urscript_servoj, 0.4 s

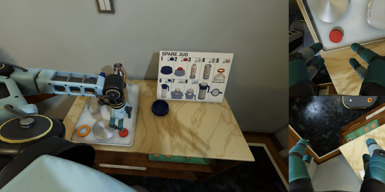R joints -8 116 22 124 118 -86 -50, 364 -303 319, 0 0 -100, 0 100 0, 112, tips 19 -66 131, 19 66 131, -19 66 131, -19 -66 131. L joints 61 89 -80 138 -105 78 66, 311 298 123, 0 0 -100, 96 27 0, 55, tips 19 36 131, 19 -36 131, -19 -36 131, -19 36 131. Torso joints 697. Base. Head 34 48. Camera 117 44 636, 55 38 -74, 56 -83 0
servoj([-0.1362, 2.0175, 0.3767, 2.1671, 2.0609, -1.4972, -0.8764]) # right
rq_move(0) # right
set_thumb([0.019, -0.066, 0.131]) # right
set_index([0.019, 0.066, 0.131]) # right
set_middle([-0.019, 0.066, 0.131]) # right
set_ring([-0.019, -0.066, 0.131]) # right
servoj([1.0603, 1.5572, -1.3886, 2.4157, -1.8265, 1.3545, 1.1597]) # left
rq_move(129) # left
set_thumb([0.019, 0.036, 0.131]) # left
set_index([0.019, -0.036, 0.131]) # left
set_middle([-0.019, -0.036, 0.131]) # left
set_ring([-0.019, 0.036, 0.131]) # left
set_torso([0.697])
set_base([0.000, 0.000, 0.0000])
set_head([0.5944, 0.8367])

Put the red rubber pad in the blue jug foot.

servoj([0.9656, 1.5404, -1.4600, 2.3658, -1.9490, 1.2400, 1.3889]) # left
set_base([0.000, 0.000, -0.0001])
